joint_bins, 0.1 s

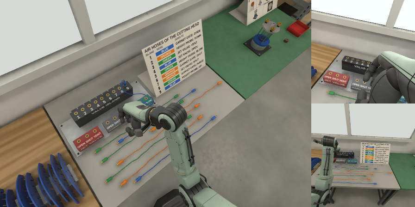R joints -1 23 122 21 -105 21, 613 127 235, -3 42 -91, 100 3 -1, 12, tips 22 34 128, 23 78 130, 8 52 89, -13 48 80. Torso joints 676. Base. Camera 344 199 948, 37 -29 -88, -50 -87 7

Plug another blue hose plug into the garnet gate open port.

128 128 128 128 128 128 26 128 128 128 128 128 128 128 128 128 128 128 128 128 119 128 130
